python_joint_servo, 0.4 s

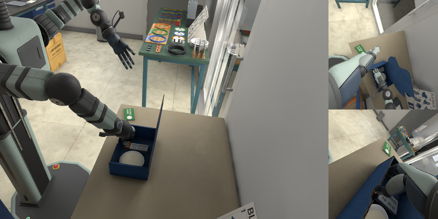R joints 99 11 23 82 -14 -19 -88, 492 -47 856, 0 0 -100, 8 100 0, 29, tips 14 24 103, 18 63 105, 3 68 104, -10 71 102. L joints 131 51 78 134 64 6 114, 482 116 1211, 66 -71 -23, -17 -44 88, 25, tips 46 -87 62, 23 -120 81, 4 -129 86, -15 -122 82. Torso joints 819. Base. Camera 644 -747 1628, 1 78 -62, 99 6 9
right.servo_j([1.733, 0.187, 0.398, 1.432, -0.238, -0.328, -1.532])
right.gripper.move(0.029)
right.move_thumb(0.014, 0.024, 0.103)
right.move_index(0.018, 0.063, 0.105)
right.move_middle(0.003, 0.068, 0.104)
right.move_ring(-0.010, 0.071, 0.102)
left.servo_j([2.283, 0.898, 1.369, 2.333, 1.119, 0.100, 1.994])
left.gripper.move(0.025)
left.move_thumb(0.046, -0.087, 0.062)
left.move_index(0.023, -0.120, 0.081)
left.move_middle(0.004, -0.129, 0.086)
left.move_ring(-0.015, -0.122, 0.082)
torso.move(0.819)
base.move(0.000, 0.000, 0.000)

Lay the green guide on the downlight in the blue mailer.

right.servo_j([1.954, 0.235, 0.397, 1.592, -0.210, -0.382, -1.486])
right.gripper.move(0.052)
right.move_thumb(0.013, 0.007, 0.105)
right.move_index(0.018, 0.071, 0.105)
right.move_middle(0.003, 0.071, 0.105)
left.servo_j([2.283, 0.897, 1.369, 2.333, 1.120, 0.100, 1.995])
left.move_index(0.022, -0.120, 0.082)
